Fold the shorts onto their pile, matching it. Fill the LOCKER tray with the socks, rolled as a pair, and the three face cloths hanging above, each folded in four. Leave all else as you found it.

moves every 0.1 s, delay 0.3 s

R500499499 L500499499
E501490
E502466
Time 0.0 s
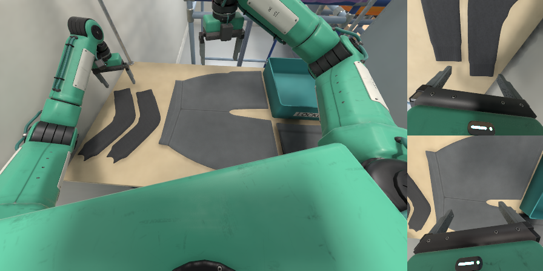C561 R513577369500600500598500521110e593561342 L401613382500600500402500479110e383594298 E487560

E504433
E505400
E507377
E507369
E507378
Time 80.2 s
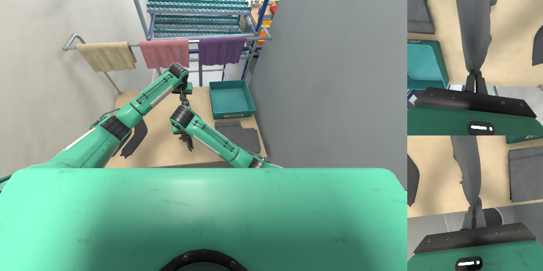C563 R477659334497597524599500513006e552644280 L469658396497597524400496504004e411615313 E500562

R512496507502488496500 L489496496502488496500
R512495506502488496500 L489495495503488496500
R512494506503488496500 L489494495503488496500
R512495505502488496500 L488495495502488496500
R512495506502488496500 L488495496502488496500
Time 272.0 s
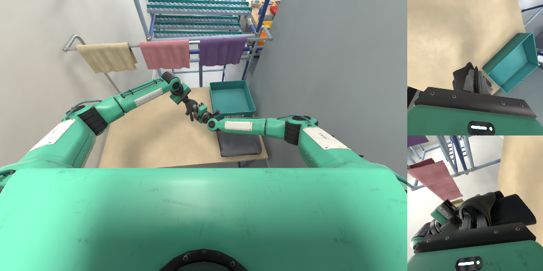C563 R477660386433507574497599487008e590614310 L474667393525594523569466564008e395602315 E500562

hold
hold
hold
hold
hold
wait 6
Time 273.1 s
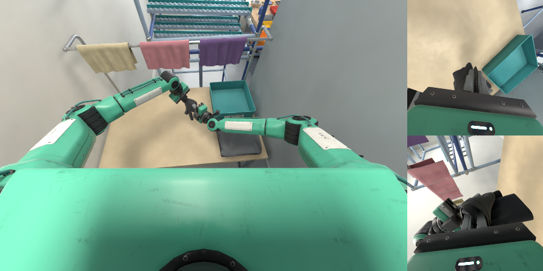C563 R477660386433507574497599487008e590614310 L472667395525594523569466564007e395602315 E500562

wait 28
R501499499500500500509
hold
hold
hold
hold
hold
hold
hold
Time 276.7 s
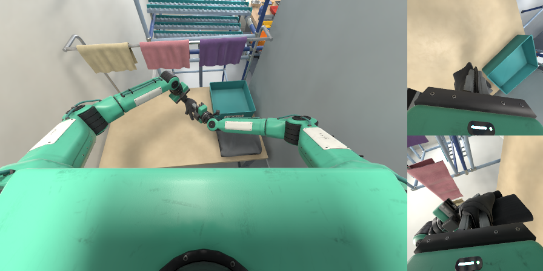C563 R477660386433507574497599487017e590614310 L472667395525594523569466564007e395602315 E500562

L500499499
L499499500
L497499502
L496499503
L496499503
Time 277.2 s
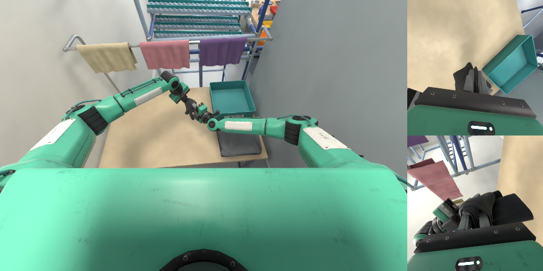C563 R477660386433507574497599487017e590614310 L472667395525594523569466564007e395602315 E500562

hold
hold
hold
L500499499
hold
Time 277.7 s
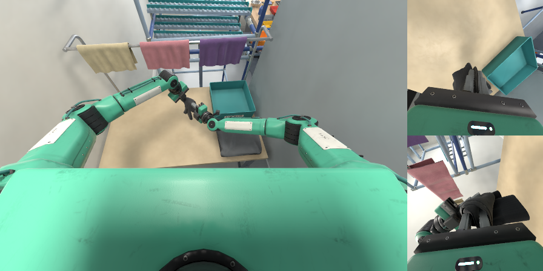C563 R477660386433507574497599487017e590614310 L471667397525594523569466564007e395602315 E500562

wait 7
L499497500500500500490
L499496501
L498495502
L497496502
L496496503
L495497503
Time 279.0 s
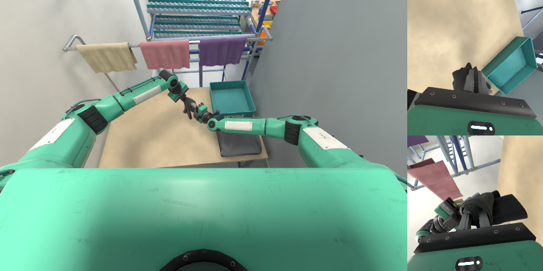C563 R477660386433507574497599487017e590614310 L470667397525594523569466564006e395601315 E500562

L495498503
L496500504
L496501504
L496500503
L498499501
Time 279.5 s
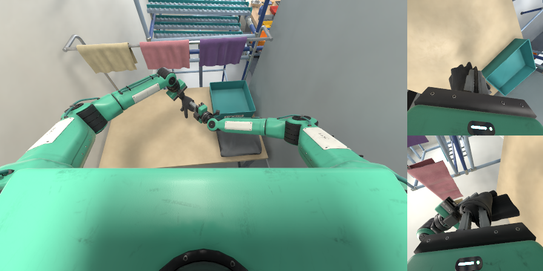C563 R477660386433507574497599487017e590614310 L468666399525594523569466564006e395601315 E500562

L500499500
hold
hold
hold
hold
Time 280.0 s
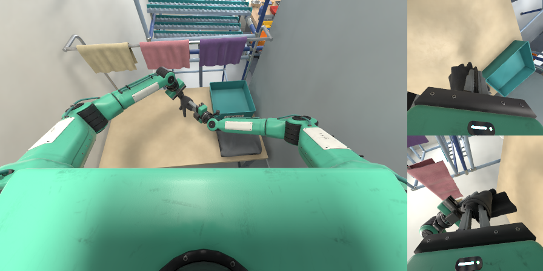C563 R478660386433507574497599487017e590614310 L467666401525594523569466564006e396601316 E500562

L500499498
hold
L499499498
hold
hold
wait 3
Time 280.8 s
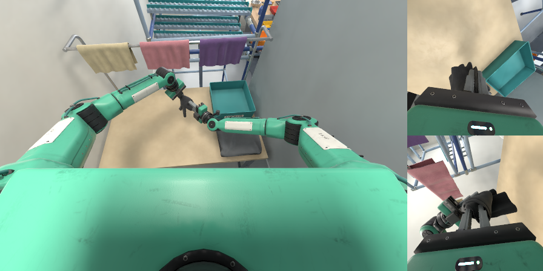C563 R478660386433507574497599487017e590614310 L466666401525594523569466564006e395601316 E500562

R501498498500500500491
R501498498500500500491
R500499499500500500494
R500499499
hold
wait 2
